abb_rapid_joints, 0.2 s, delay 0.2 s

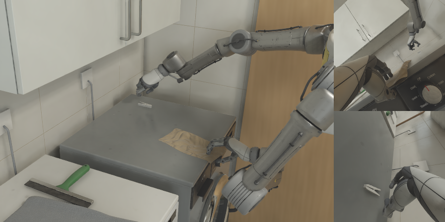R joints 77 31 -140 33 48 25 37, 907 -299 58, 51 -23 -83, 42 91 0, 19, tips 16 26 122, 18 75 123, 7 47 80, -11 43 71. L joints 29 19 -99 98 -57 -100 108, 447 -18 -1, 74 0 -67, -67 -1 -74, 36, tips 14 -24 134, 25 -77 135, 7 -77 135, -11 -77 131. Torso joints 804. Camera 135 1238 787, 35 -83 -43, -91 -40 4
T_ROB_R: MoveAbsJ [76.7,31.2,-140.4,32.6,48.0,25.2,37.2], vmax, fine, tool0;
T_ROB_R: g_MoveTo 18.6;
T_ROB_R: Set_thumb [15.7,26.2,121.9];
T_ROB_R: Set_index [17.5,75.0,123.3];
T_ROB_R: Set_middle [6.6,47.0,79.9];
T_ROB_R: Set_ring [-11.1,43.1,71.4];
T_ROB_L: MoveAbsJ [28.8,19.4,-99.3,97.7,-57.1,-99.5,108.0], vmax, fine, tool0;
T_ROB_L: g_MoveTo 36.4;
T_ROB_L: Set_thumb [14.3,-24.4,134.1];
T_ROB_L: Set_index [24.9,-76.9,135.2];
T_ROB_L: Set_middle [6.8,-77.2,135.2];
T_ROB_L: Set_ring [-11.3,-77.3,131.5];
Set_torso [803.6];

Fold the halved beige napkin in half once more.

T_ROB_R: MoveAbsJ [76.8,31.4,-140.1,32.9,47.9,25.0,37.1], vmax, fine, tool0;
T_ROB_R: g_MoveTo 18.8;
T_ROB_R: Set_thumb [15.2,26.1,121.8];
T_ROB_R: Set_middle [6.6,47.1,79.5];
T_ROB_R: Set_ring [-11.1,43.0,71.4];
T_ROB_L: MoveAbsJ [28.0,19.6,-98.4,98.3,-58.0,-98.9,107.0], vmax, fine, tool0;
T_ROB_L: g_MoveTo 28.5;
T_ROB_L: Set_thumb [15.3,-29.4,134.1];
T_ROB_L: Set_index [24.9,-72.8,135.2];
T_ROB_L: Set_middle [6.8,-72.2,135.2];
T_ROB_L: Set_ring [-11.3,-72.3,131.5];
